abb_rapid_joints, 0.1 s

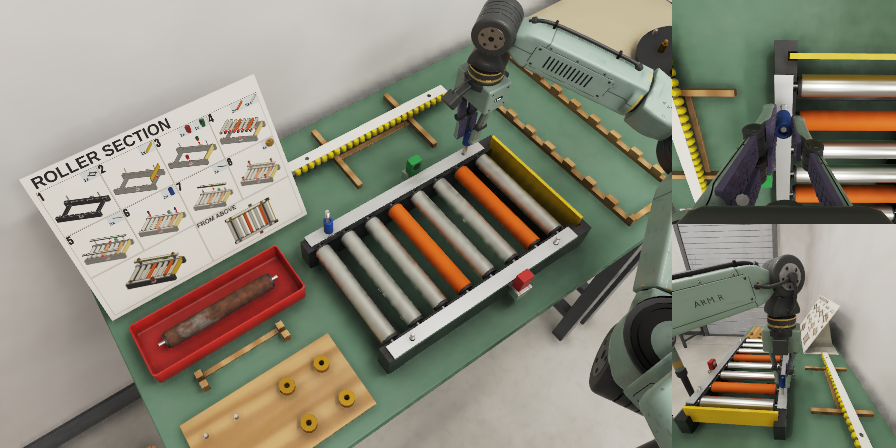R joints 62 106 -76 91 106 -103 122, 731 -132 985, 0 0 -100, -100 -1 0, 15. Torso joints 617. Base. Camera 236 486 1815, 46 -29 -84, -55 -84 -2
MoveAbsJ [62.1,105.7,-76.4,90.6,106.1,-103.0,121.9], vmax, fine, tool0;
g_MoveTo 15.0;
Set_torso [617.0];
Set_base [0.0,0.0,0.0];

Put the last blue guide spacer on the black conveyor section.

MoveAbsJ [62.5,104.7,-77.5,91.8,105.2,-101.6,122.2], vmax, fine, tool0;
g_MoveTo 7.3;
Set_base [0.0,-0.1,0.0];
